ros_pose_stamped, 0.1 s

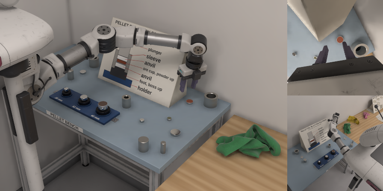R 831 -291 91, 9 20 -98, 92 -39 0, 47. Base. Camera -449 -1058 992, 66 52 -54, 62 -79 0
pose: {position: {x: 0.8307, y: -0.2906, z: 0.0910}, orientation: {x: -0.830, y: -0.547, z: -0.093, w: 0.061}}
gripper: {position: 0.0470}
base: {forward: 0.0000, left: 0.0000, turn_left: 0.000}

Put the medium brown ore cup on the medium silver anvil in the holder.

pose: {position: {x: 0.8479, y: -0.2925, z: 0.0797}, orientation: {x: -0.832, y: -0.544, z: -0.095, w: 0.057}}
